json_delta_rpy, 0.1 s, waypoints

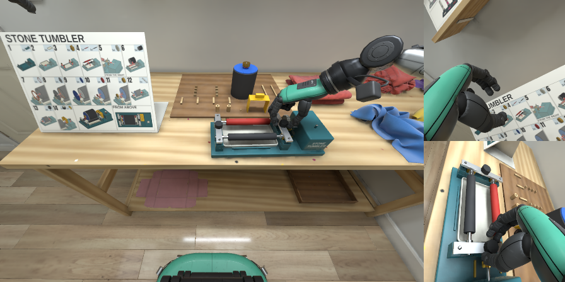R 525 -213 80, 0 0 -100, 42 91 0, 25, tips 16 22 125, 24 62 125, 7 62 125, -10 40 66, -22 39 60. L 574 335 353, 48 9 -87, -86 -15 -49, 38, tips 15 -20 125, 24 -73 125, 6 -73 125, -10 -40 66, -21 -39 59. Base. Head 0 34. Camera 201 0 372, 65 0 -76, 0 -100 0

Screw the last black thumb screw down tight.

{"right": {"position": {"x": 0.0, "y": 1.1, "z": 0.8}, "rotation": {"roll": 0.2, "pitch": 0.1, "yaw": -22.3}, "grip": 0.08, "thumb": {"thumb_x": -0.8, "thumb_y": 2.6, "thumb_z": -0.3}, "index": {"index_x": 0.0, "index_y": -4.9, "index_z": 0.0}, "middle": {"middle_x": 0.0, "middle_y": -4.9, "middle_z": 0.0}, "ring": {"ring_x": -0.4, "ring_y": 0.0, "ring_z": -0.7}, "little": {"little_x": 0.2, "little_y": 0.0, "little_z": 0.1}}, "left": {"position": {"x": 0.8, "y": 0.0, "z": -0.8}, "rotation": {"roll": -0.2, "pitch": 0.1, "yaw": -0.2}, "thumb": {"thumb_x": -0.1, "thumb_y": -0.1, "thumb_z": 0.0}, "index": {"index_x": 0.0, "index_y": -0.1, "index_z": 0.0}, "middle": {"middle_x": 0.0, "middle_y": -0.4, "middle_z": -0.1}, "ring": {"ring_x": 0.0, "ring_y": -0.1, "ring_z": 0.0}, "little": {"little_x": 0.2, "little_y": 0.1, "little_z": 0.0}}, "base": {"forward": -0.5, "left": 0.2, "turn_left": 0.0}}
